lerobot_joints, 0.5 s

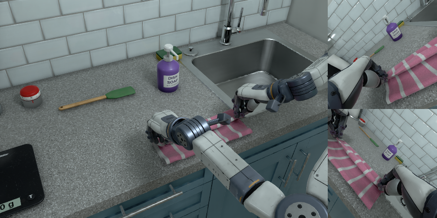R joints 69 -8 -98 96 -161 84 -90, 383 193 46, 20 10 -97, 92 33 22, 0, tips 13 43 125, 21 49 125, 4 53 126, -12 47 121, -28 49 109. L joints -38 54 39 107 70 -41 -11, 390 445 49, 27 0 -96, -96 0 -27, 0, tips 17 -39 126, 23 -51 126, 5 -47 125, -13 -47 122, -27 -49 109. Torso joints 640. Camera -153 733 659, 69 -36 -63, -46 -89 1
{"right_j1.pos": 68.7, "right_j2.pos": -7.9, "right_j3.pos": -98.1, "right_j4.pos": 95.8, "right_j5.pos": -161.3, "right_j6.pos": 84.3, "right_j7.pos": -89.8, "right_grip.pos": 0, "right_thumb_x.pos": 13.3, "right_thumb_y.pos": 43.5, "right_thumb_z.pos": 124.7, "right_index_x.pos": 21.0, "right_index_y.pos": 49.0, "right_index_z.pos": 125.2, "right_middle_x.pos": 3.6, "right_middle_y.pos": 52.7, "right_middle_z.pos": 126.1, "right_ring_x.pos": -12.5, "right_ring_y.pos": 47.0, "right_ring_z.pos": 121.5, "right_little_x.pos": -27.6, "right_little_y.pos": 49.1, "right_little_z.pos": 109.1, "left_j1.pos": -37.9, "left_j2.pos": 53.8, "left_j3.pos": 38.7, "left_j4.pos": 106.7, "left_j5.pos": 70.5, "left_j6.pos": -40.8, "left_j7.pos": -11.0, "left_grip.pos": 0, "left_thumb_x.pos": 16.6, "left_thumb_y.pos": -39.2, "left_thumb_z.pos": 125.5, "left_index_x.pos": 23.1, "left_index_y.pos": -50.7, "left_index_z.pos": 125.7, "left_middle_x.pos": 4.8, "left_middle_y.pos": -47.3, "left_middle_z.pos": 125.5, "left_ring_x.pos": -12.6, "left_ring_y.pos": -47.3, "left_ring_z.pos": 121.9, "left_little_x.pos": -27.1, "left_little_y.pos": -49.2, "left_little_z.pos": 109.3, "t1.pos": 640.0}

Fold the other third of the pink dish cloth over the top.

{"right_j1.pos": 71.3, "right_j2.pos": -11.9, "right_j3.pos": -108.1, "right_j4.pos": 96.9, "right_j5.pos": -163.3, "right_j6.pos": 87.2, "right_j7.pos": -78.2, "right_grip.pos": 0, "right_thumb_x.pos": 17.2, "right_thumb_y.pos": 66.8, "right_thumb_z.pos": 114.6, "right_index_x.pos": 19.6, "right_index_y.pos": 36.6, "right_index_z.pos": 119.6, "right_middle_x.pos": 4.5, "right_middle_y.pos": 44.5, "right_middle_z.pos": 121.9, "right_ring_x.pos": -12.5, "right_ring_y.pos": 47.9, "right_ring_z.pos": 121.5, "right_little_x.pos": -27.5, "right_little_y.pos": 49.4, "right_little_z.pos": 109.1, "left_j1.pos": -41.2, "left_j2.pos": 46.5, "left_j3.pos": 39.9, "left_j4.pos": 106.9, "left_j5.pos": 75.5, "left_j6.pos": -34.9, "left_j7.pos": -22.1, "left_grip.pos": 0, "left_thumb_x.pos": 17.7, "left_thumb_y.pos": -65.4, "left_thumb_z.pos": 114.5, "left_index_x.pos": 19.6, "left_index_y.pos": -36.9, "left_index_z.pos": 120.3, "left_middle_x.pos": 4.7, "left_middle_y.pos": -41.6, "left_middle_z.pos": 122.5, "left_ring_x.pos": -12.6, "left_ring_y.pos": -48.1, "left_ring_z.pos": 121.8, "left_little_x.pos": -27.5, "left_little_y.pos": -49.5, "left_little_z.pos": 109.3, "t1.pos": 640.6}
